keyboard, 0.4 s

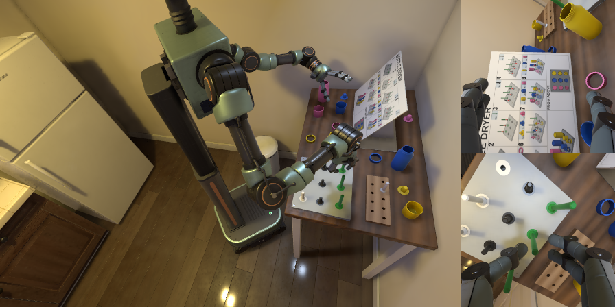R 266 836 509, 12 99 12, 93 -15 34, 27, tips 0 -23 145, 12 22 146, -12 20 146. L 353 778 920, 49 44 -76, -46 86 21, 126, tips 0 75 145, 12 -74 147, -12 -74 147. Base. Camera 994, -18 77 61, 97 23 0

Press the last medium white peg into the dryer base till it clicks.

R> d62 r1 s21 e2
